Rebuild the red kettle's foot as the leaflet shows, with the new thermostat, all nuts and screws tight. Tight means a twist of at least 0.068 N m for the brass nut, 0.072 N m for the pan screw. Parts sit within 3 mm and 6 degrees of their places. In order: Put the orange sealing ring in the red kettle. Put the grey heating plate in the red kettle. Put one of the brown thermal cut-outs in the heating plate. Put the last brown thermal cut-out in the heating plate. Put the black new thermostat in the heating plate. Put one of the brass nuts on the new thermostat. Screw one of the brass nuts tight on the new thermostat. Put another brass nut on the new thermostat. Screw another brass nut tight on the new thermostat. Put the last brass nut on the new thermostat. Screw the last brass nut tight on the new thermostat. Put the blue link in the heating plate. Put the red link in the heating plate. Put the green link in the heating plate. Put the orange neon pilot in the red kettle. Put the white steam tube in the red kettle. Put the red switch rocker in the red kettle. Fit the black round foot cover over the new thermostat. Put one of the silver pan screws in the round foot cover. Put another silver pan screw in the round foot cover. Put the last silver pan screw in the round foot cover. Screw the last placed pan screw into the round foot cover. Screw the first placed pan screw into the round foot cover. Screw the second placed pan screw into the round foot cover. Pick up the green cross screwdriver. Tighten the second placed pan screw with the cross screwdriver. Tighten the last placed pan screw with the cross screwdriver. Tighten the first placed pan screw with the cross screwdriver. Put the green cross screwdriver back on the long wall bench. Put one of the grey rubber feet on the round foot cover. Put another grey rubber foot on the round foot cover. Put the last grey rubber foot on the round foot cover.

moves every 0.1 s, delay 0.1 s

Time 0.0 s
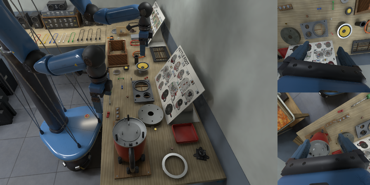C545 R454641373500600500520500598094e383607401 L499641478500600500520500598094e424595503

hold
B501501503
B503504511
B505509522
B507513532
B510517542
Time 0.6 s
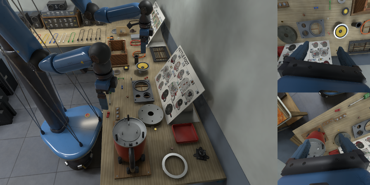C545 R460641380500600500516500599094e387607404 L500640487500600501516499599094e424595507

B512520551
B514523559
L500500501 B515526565
B516529571
B516530574
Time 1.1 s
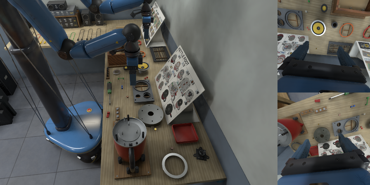C545 R487641421500600500494500600094e408607426 L503641534500600500494500600094e424595534

B516530577
B517531578
B517531577
B516530574
B515527569
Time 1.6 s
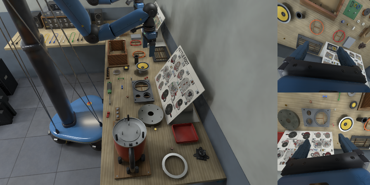C545 R506641482500600500465500594094e430607463 L488641595500600500465500594094e413595572

B515525564
B513523558
R499499498 B511520549
B509515540
B507511530
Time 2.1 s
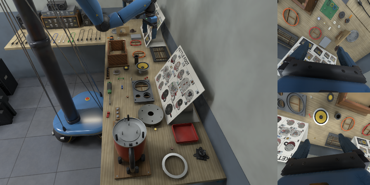C545 R508641530500600499445500583094e439607497 L466641637500600500445500583094e397595598

B505507520
B503504509
hold
hold
hold
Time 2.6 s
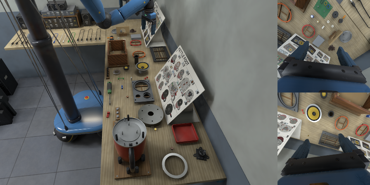C545 R507641541500600500441500580094e440607507 L460641645500600500441500580094e391595605

hold
hold
R493519509500509500460 L480500511500498500500
R486539516500517500460 L461501520500496500500
R482545518500520500460 L453501523500495500500
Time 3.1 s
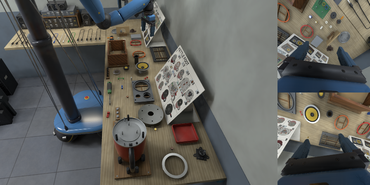C545 R506647543499600500448500586094e438607507 L454641648500600500439500579094e389596605

R483544518500520499500 L452500521500495500500
R483544519501520499460 L451501518500495500500
R484545519501520500460 L452501516500495500500
R484545518501520500465 L452501513500494501500
R484545518500520499500 L455501511500495501500
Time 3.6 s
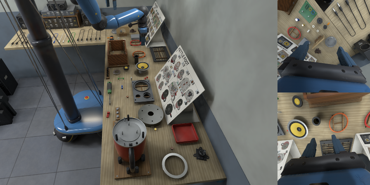C545 R496672553500600500484500599044e432609507 L427641659501600500432501573094e373605605

R485544518500520500500 L472501506500497501500
R487543517501519500500 L490500502
R491544511501512499500
R496541505501505499500 L501500500
R499524502 L501500500500500500500
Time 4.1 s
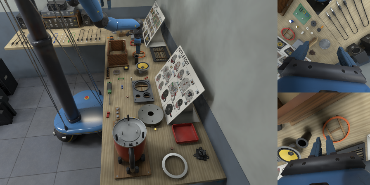C545 R489697561500600499515501599019e433608513 L417642661500600500429500570094e367607604

R500507501
hold
R499499499500500500500
hold
hold
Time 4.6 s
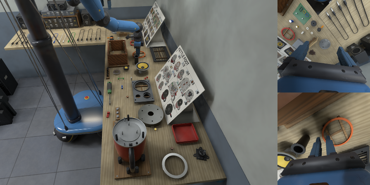C545 R489701561500600500515500599019e435607514 L417642661500600500429500570094e367607604

R500509499
R500518499
R500516499
R500510500
R500505500
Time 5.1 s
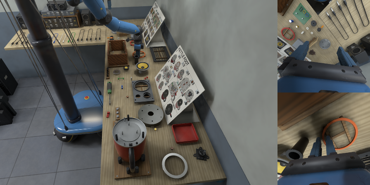C545 R489707561500600500515500599019e438605517 L417642661500600500429500570094e367607604

hold
hold
R500499500500500500481
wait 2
R500500500
hold
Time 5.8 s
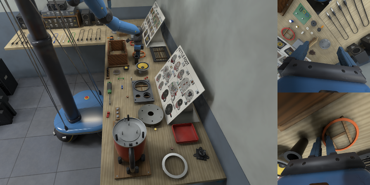C545 R489708561500600500515500599017e439604518 L417642661500600500429500570094e367607604

hold
hold
hold
R500484496500501500500
R499468493500502500500
R497462486500504500500
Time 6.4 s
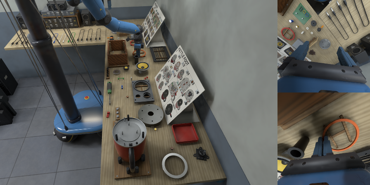C545 R490703560500600500516500599007e437606516 L418642661500600500429500570094e367607604

R497459476500506500500
R496464465500510501500
R495475455500514501500
R495483450499516500500
R494487447499516500500
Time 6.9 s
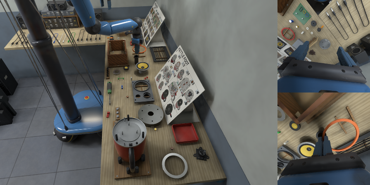C545 R487685543500600501534499594007e423613501 L417642661500600500429500570094e367607604

R494488446499516501500
R494488446499516500500
R494488446499516500500
R493488445499516500500
R494488445499517500500
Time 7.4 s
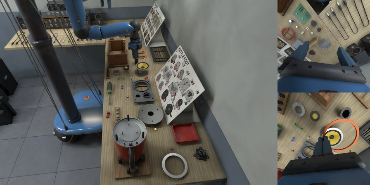C545 R484678513500600501561499579007e409615491 L417642661500600500429500570094e367607604

R494488446499517500500
R494487446499516501500
R494487446499516500500
R494488446499516500500
R494488446499516501500
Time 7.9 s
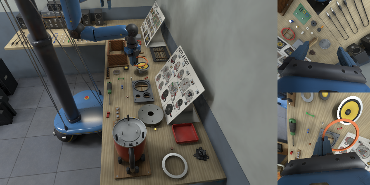C545 R481671484500600501582499557007e401615490 L417642661500600500429500570094e367607604

R494487446499517501500
R494488446499517500500
R495488445499516500500
R495487445499516501500
R494487445499516501500
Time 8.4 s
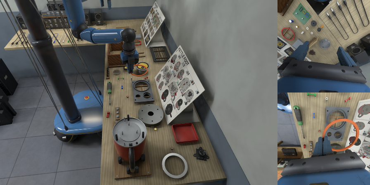C545 R478664454500600501596500529007e406615490 L417642661500600500429500570094e367607604

R494488446499516500500
R494487446499517500500
R494487446500517501500
R494487446500516501500
R494487445499516500500
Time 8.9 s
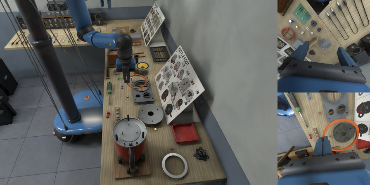C545 R475657425500600501600500498007e417614480 L417642661500600500429500570094e367607604

R495487445499516500500
R494487446499516500500
R495490459499512500500
R498495481500506500500
hold
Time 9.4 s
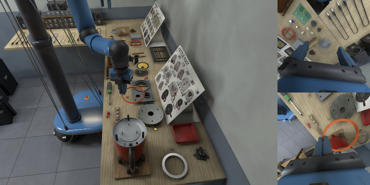C545 R472651399500600500596500472007e426609463 L417642661500600500429500570094e367607604

R500499501499500500500
hold
R500500501 B498499501
B493496503
B486491505
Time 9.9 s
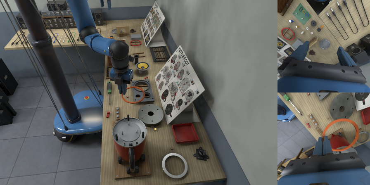C545 R472651399500600500596500472007e426608462 L417642661500600500428500570094e367607604

B479486507
B473482510
B468479512
B464477513
B461475514
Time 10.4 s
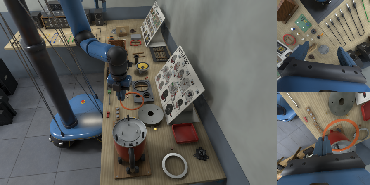C545 R471651387500600500597500475007e423608451 L406642647500600500426500567094e359607590

B459474515
B459474515
B460474515
B462475514
B465478513
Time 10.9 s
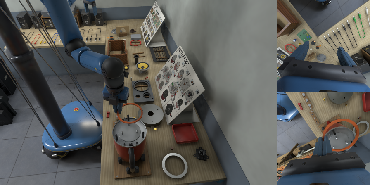C545 R469651368500600500598500481007e418608430 L389642624500600500422500563094e346607565

B470481511
B476484509
B482489507
B489494504
hold
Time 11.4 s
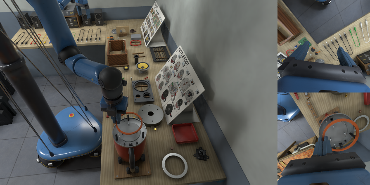C545 R468651357500600500599500484007e415608415 L380641609500600500420500560094e338607547

hold
hold
hold
hold
hold
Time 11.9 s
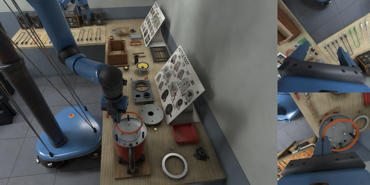C545 R468651357500600500599500484007e415608414 L380642610500600500420500560094e337607546

R499508494
R499515491
R499511494
hold
hold
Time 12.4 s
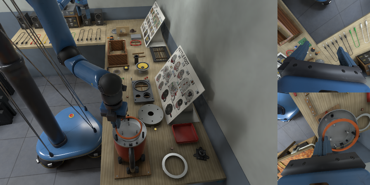C545 R468655354500600500599500484007e415608413 L380642609500600500420500560094e337607546

hold
R500500500
R500501502
R501502503
R501503503
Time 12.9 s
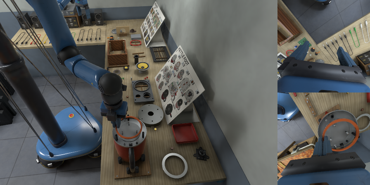C545 R468655355500600500599500484007e415608413 L380642609500600500420500560094e337607546

R500504501
R500505500
R500505500
R499505500
R499505500
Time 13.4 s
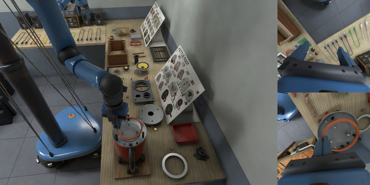C545 R468658355500600500599500484007e414608414 L380642609500600500420500560094e337607546

R500505500
R500505500
R500505500
R500505500
R500505499
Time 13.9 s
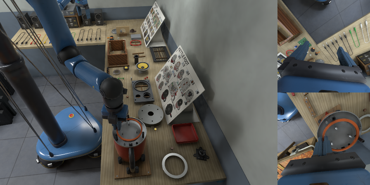C545 R468661355500600500599500484007e414608414 L380642609500600500420500560094e337607546

R500505499
R500504500
R500504500
R500505500
R500505500
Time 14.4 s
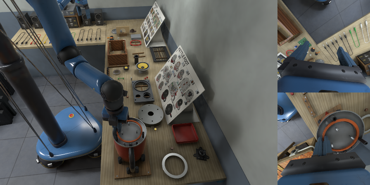C545 R468664355500600500599500484007e414608414 L380642609500600500420500560094e337607546

hold
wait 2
R500500500500500500514
R500500500500500500504
hold
hold
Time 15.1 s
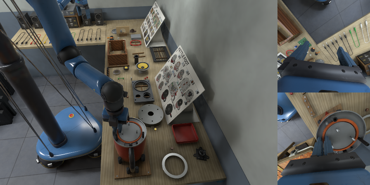C545 R468665355500600500599500484018e414609414 L380642609500600500420500560094e337607546

R499494500
R499482500
R500475500
R500473500
R500479500
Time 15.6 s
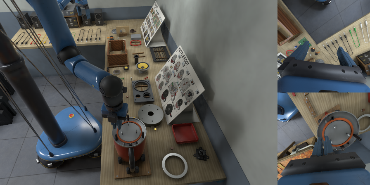C545 R468657355500600500599500484011e414608414 L380642609500600500420500560094e337607546

hold
R500499500
R500500500
hold
R501498512500499500500
R505494532500498500500
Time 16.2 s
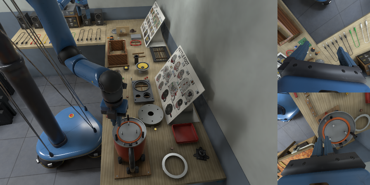C545 R468653355500600500599500484011e415608413 L380642609500600500420500560094e337607546

R508494547500497500500
R508497552500497500500
R507505551500497500500
R507516546
R507526541501498500500
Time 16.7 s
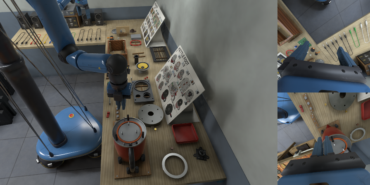C545 R472652379500600499599500489011e409612425 L380642609500600500420500560094e337607546

R506533538501497500500
R506536537
R506537537501498499500
R506537537501498499500
R506536537500498500500
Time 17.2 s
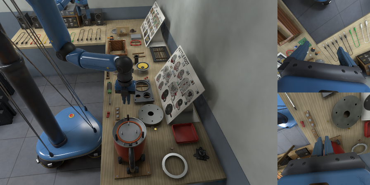C545 R476670401500600500600500493011e403614433 L380642609500600500420500560094e337607546

R504528529500498500500
R502513513
hold
hold
hold
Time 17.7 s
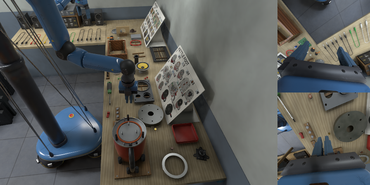C545 R478682412500600500600500496011e402614435 L380642609500600500420500560094e337607546

B501500501
B503500504
B506501508
B509501513
B512501517
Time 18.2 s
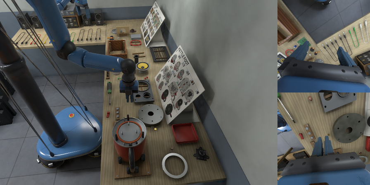C545 R479681415500600500600500497011e403614437 L379641611500600500419500559094e337607547

B515502521
B518502525
B521502529
B524503533
B526503536
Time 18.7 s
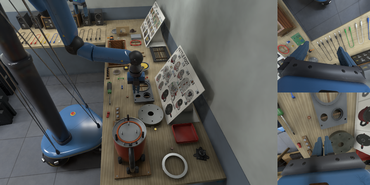C545 R488681434500600500600500506011e411614450 L371642621500600500414500552094e335607554

B528503539
B530504542
B532505545
B533504547
B535504550
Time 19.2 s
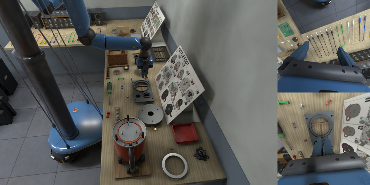C545 R501682471500600500598500521011e421614474 L356642637500600500407500538094e331607565

B536505551
B537505552
B538505553
B539505554
B538506554
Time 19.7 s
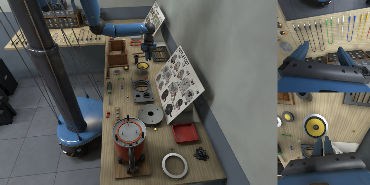C545 R508682519500600500592500540011e430614507 L334642653500600500402500519094e323607578

B538506555
B538505554
B538505553
B537505552
B536505551
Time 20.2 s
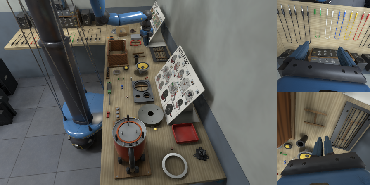C545 R505681571500600500581500558011e431614542 L306642665500600500400500498094e312607589

B535505549
B534504547
B532504545
B529504542
B527504539
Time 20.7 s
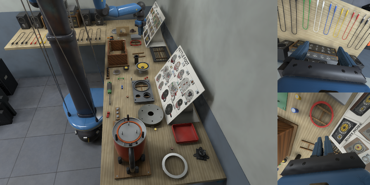C545 R493682616500600500569500573011e426614573 L280642671500600500402500479094e300607598

B525503536
B523502532
B520502528
B518502525
B515502521
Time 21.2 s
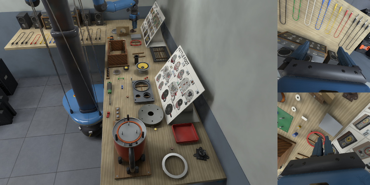C545 R480681646500600500558500581011e419614595 L261642672500600500406500466094e291607602

B512501516
B508501512
B505500508
hold
hold
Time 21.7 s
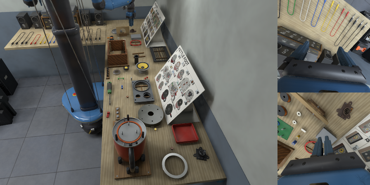C545 R473681658500600500554500584011e415614604 L253642672500600500408500461094e287607603

hold
R500500500
hold
hold
hold
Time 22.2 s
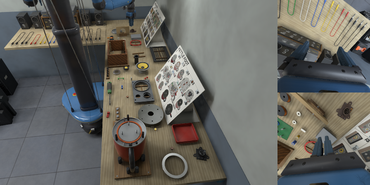C545 R473682658500600500554500584011e415614604 L253642672500600500408500461094e287607603

hold
hold
R487498515500499500506
R473496530500498500500
R469497536500497500500
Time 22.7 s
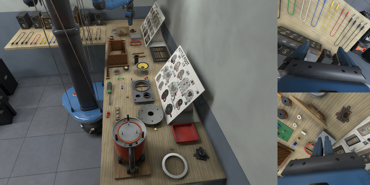C545 R469681663500600500553500585011e415614604 L254641672500600500408500461094e287607603

R469499536500497500500
R469502535500497501500
R470506533
R472514532501498500500
R474521530501497500500
